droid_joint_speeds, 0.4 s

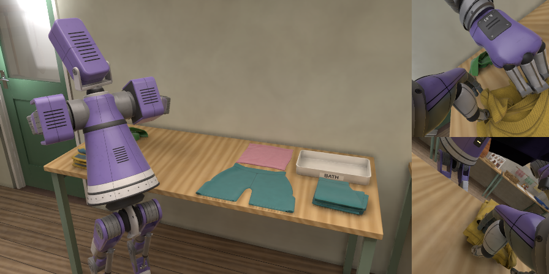R joints 83 44 -66 74 106 -93 -99, 471 -212 89, -1 0 -100, -56 83 1, 40, tips 15 20 124, 21 74 125, 4 74 125, -13 75 121. L joints 94 3 -84 64 67 -49 6, 565 -146 91, 0 1 -100, -56 83 1, 41, tips 15 -18 124, 21 -74 125, 4 -75 125, -13 -75 122. Torso joints 455. Base. Camera -1304 418 879, 76 -52 -39, -57 -82 -1

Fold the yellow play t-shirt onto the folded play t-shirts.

[0.10, 0.02, 0.05, -0.05, 0.03, -0.14, 0.00, 0.58, 0.000, 0.000, 0.000, 0.000, 0.000, 0.000, 0.000, 0.000, 0.000, 0.000, 0.000, 0.000, 0.08, -0.10, 0.07, -0.12, 0.08, -0.08, -0.07, 0.58, 0.000, 0.002, 0.000, 0.000, 0.000, 0.000, 0.000, 0.000, 0.000, 0.000, 0.000, 0.000, 0.000, 0.000, 0.000, 0.000]
